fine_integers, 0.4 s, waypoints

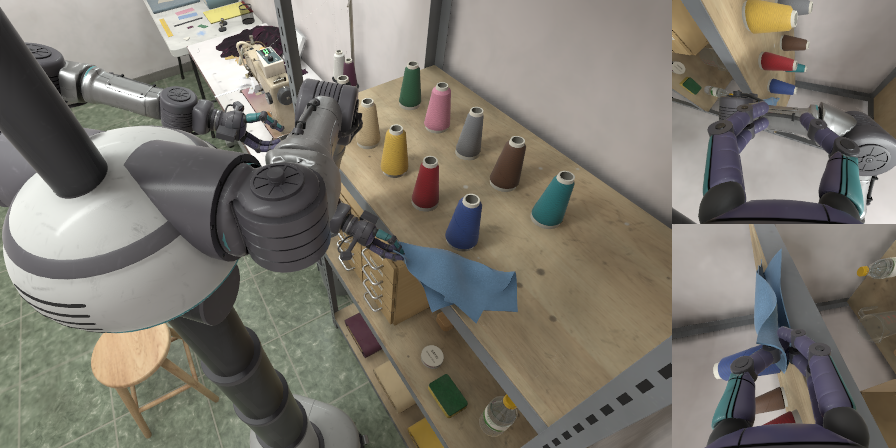R 224 -273 12, -19 -95 -26, 6 26 -96, 0, tips 0 -1 95, 8 0 97, -8 -3 96. L 307 -23 173, 22 -92 -34, 8 -33 94, 25, tips 0 19 96, 8 -18 96, -8 -18 97. Camera -204 -333 613, 59 25 -77, 30 -95 -8
22446,-27283,1165,-2501,-23932,18300,0,0,-112,9476,760,26,9734,-760,-299,9572,30708,-2256,17335,19050,2210,1554,2545,0,1900,9577,760,-1786,9636,-760,-1764,9660

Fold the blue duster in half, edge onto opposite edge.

22688,-27479,1972,-2505,-23928,18304,3838,0,-2812,9610,760,2682,9688,-760,2448,9721,30705,-2259,17336,19049,2209,1554,2549,0,1957,9582,760,-1793,9631,-760,-1755,9664
